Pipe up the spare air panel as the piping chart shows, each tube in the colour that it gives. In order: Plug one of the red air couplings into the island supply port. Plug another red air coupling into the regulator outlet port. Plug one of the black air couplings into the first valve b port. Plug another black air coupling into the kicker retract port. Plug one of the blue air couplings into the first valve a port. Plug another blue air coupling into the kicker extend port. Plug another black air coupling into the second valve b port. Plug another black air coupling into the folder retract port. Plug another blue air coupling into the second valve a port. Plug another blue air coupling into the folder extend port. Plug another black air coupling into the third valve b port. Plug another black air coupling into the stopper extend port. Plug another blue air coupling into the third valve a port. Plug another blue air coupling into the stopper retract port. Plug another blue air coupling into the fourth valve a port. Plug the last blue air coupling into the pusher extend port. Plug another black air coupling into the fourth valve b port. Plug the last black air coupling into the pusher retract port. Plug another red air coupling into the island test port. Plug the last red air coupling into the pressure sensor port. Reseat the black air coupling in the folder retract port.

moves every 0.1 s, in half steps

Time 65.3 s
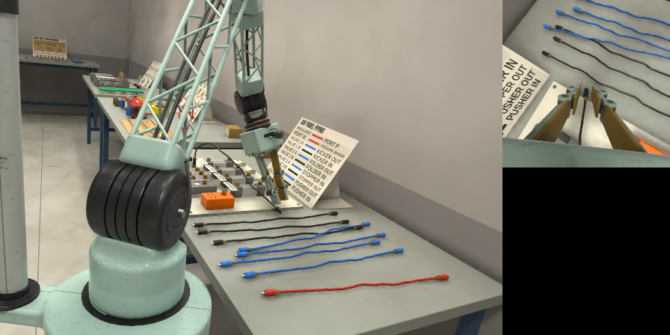C516 R538615569541590482434516427030e486445515

R502512499
R502512499503498501500
R503512501
R503510501
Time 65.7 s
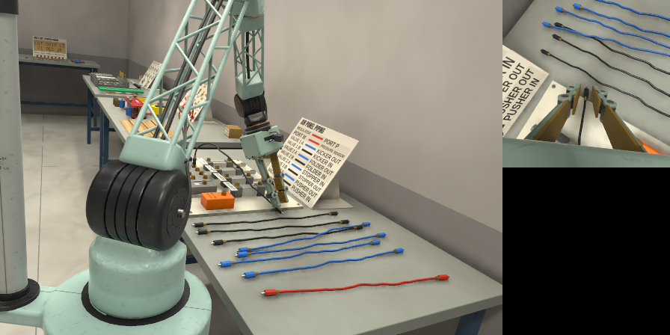C516 R538617569541590484434517427030e486446516

R502512499
R501510497
R502512499
R502512499
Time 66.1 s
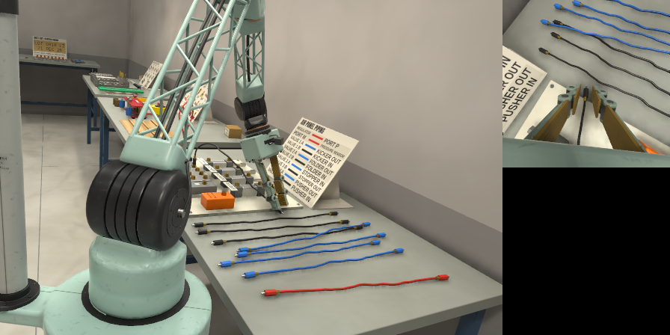C516 R539620569541590484434517427030e487447518

R502510499
R502510499
R503508501
hold
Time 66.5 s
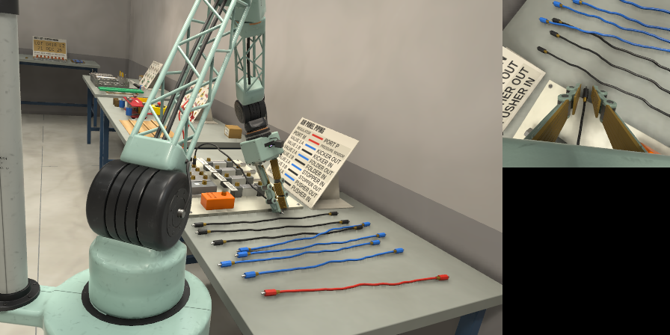C516 R539622569541590484434517427030e488448519

hold
hold
R500500500500500500470
hold
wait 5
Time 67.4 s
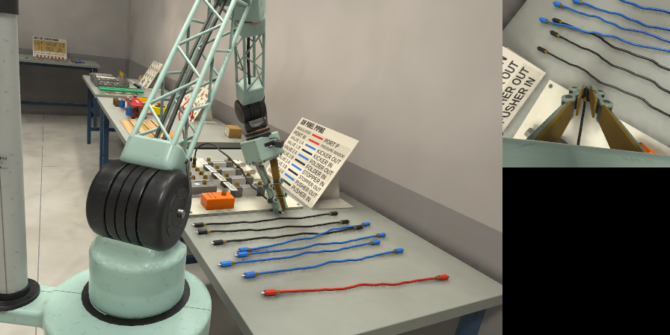C516 R539622569541590484434517427015e488448519

hold
hold
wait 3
R495480503
R492456505498500501500
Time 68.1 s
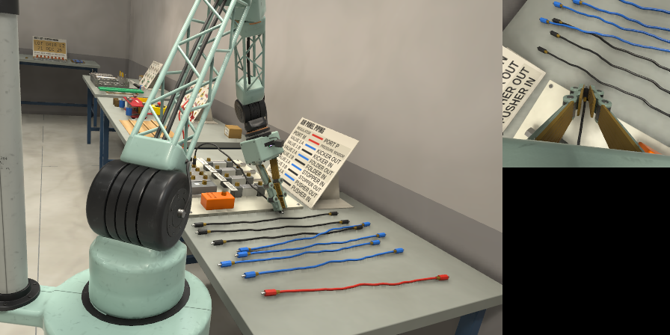C516 R539621569541590484434517427013e487447518

R487430509498498504500
R484416513495496511500
R478400524494494520500
R474398541494490530500
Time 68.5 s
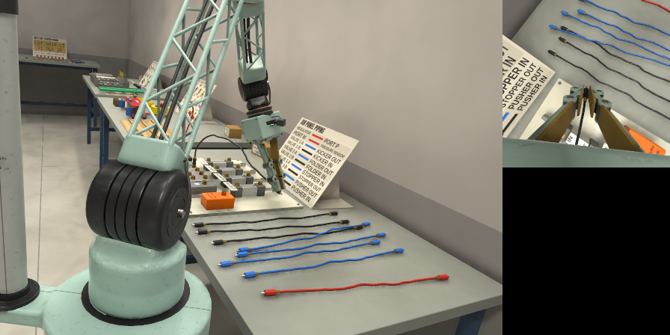C516 R535602573535592484436511424013e485439508

R468414564496486541500
R463438586500482548500
R460468603504478553500
R460486610508476557500
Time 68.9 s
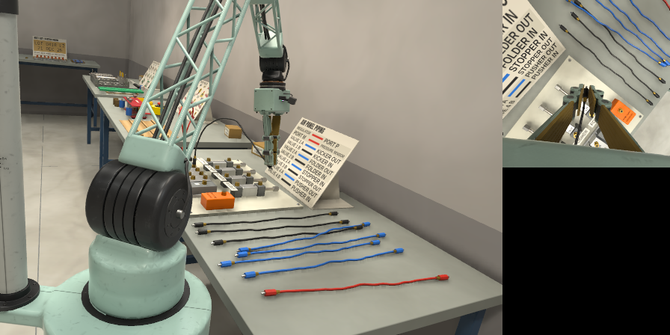C516 R528588587511598485445493417013e491440508

R461500612513474561500
R463506608518476560500
R463512608522476560500
R464514605524478558500
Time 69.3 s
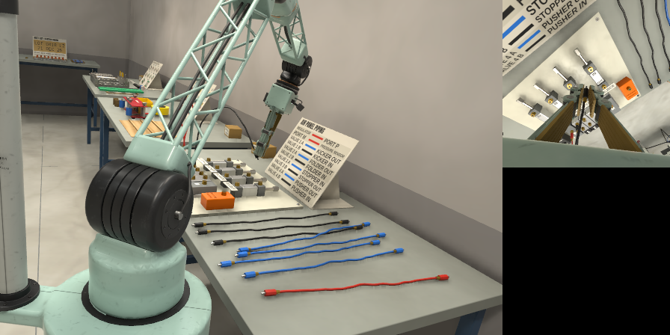C516 R518587613469595491472482406014e504456522

R464516605526482555500
R462520606530484552500
R462524599527488545500
R467530589526492536500
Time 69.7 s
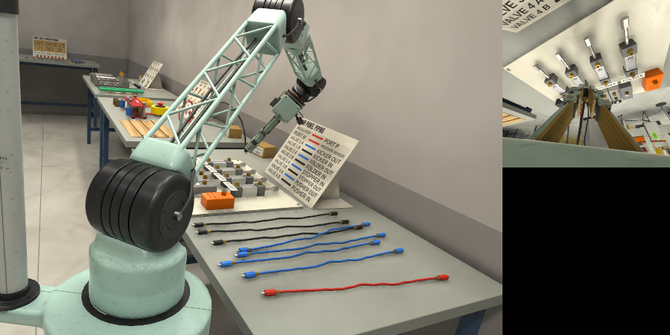C516 R510591636440580498491491401014e516479537

R475540564520496527500
R486552538514502517500
R495550518509504511500
R501540504
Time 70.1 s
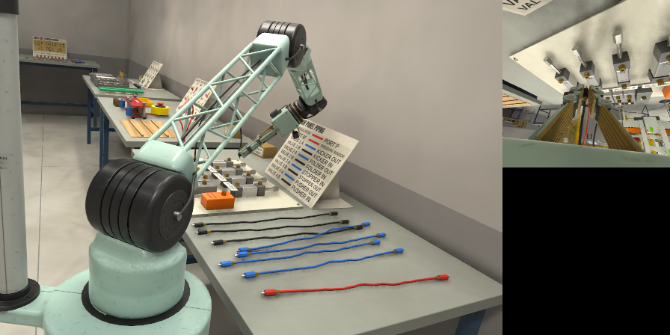C516 R506600646429571504495500400014e520493544

R500524500
R499510498
hold
R501500502499500498500
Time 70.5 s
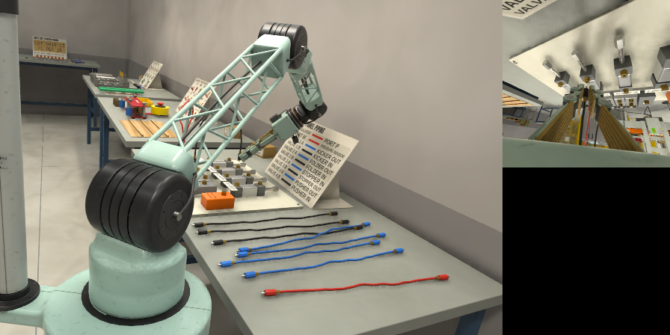C516 R506603645429571505493501400014e521493544

hold
hold
hold
hold
R500504500
